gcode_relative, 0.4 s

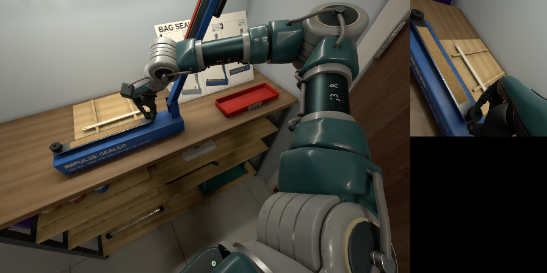R 549 -157 102, 0 0 -100, 94 34 0, 13, tips 16 28 124, 15 68 125, 7 44 65, -10 41 58, -22 40 52. Base. Camera 113 -52 472, 51 -40 -77, -62 -79 0

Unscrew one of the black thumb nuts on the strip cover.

G91 G1 X-1.5 Y0.4 Z-0.2 A0.2 B0.3 C-41.2 S19.0
M100 (thumb) -0.5 -3.9 0.0
M100 (index) 0.0 5.0 0.2
